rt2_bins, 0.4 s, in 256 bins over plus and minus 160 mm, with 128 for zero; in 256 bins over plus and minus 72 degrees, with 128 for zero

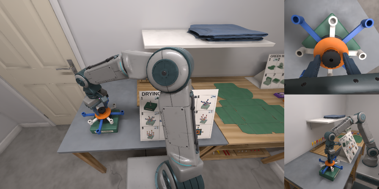R 378 361 148, 0 1 -100, -80 60 0, 52. Base. Camera 6 146 616, 72 -4 -69, -5 -100 0

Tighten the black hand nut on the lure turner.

0 128 129 128 128 128 125 182 128 128 128
